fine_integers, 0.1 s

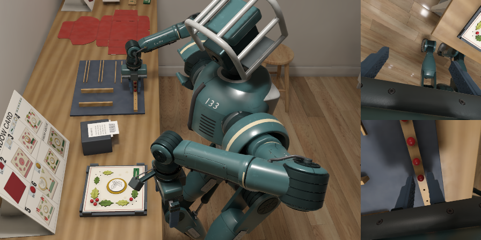R 207 -554 36, -1 0 -100, -97 24 0, 23. L 323 263 259, 0 0 -100, 0 -100 0, 110. Base. Camera 527 853 1084, -28 -71 -65, -94 33 4
20690,-55395,3637,19359,-24676,-32,2294,32340,26264,25937,31414,6,1,11000,0,0,0

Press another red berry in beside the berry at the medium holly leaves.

20708,-55394,3652,19362,-24678,-27,0,32317,26262,25909,31416,4,1,11000,-12,-15,0
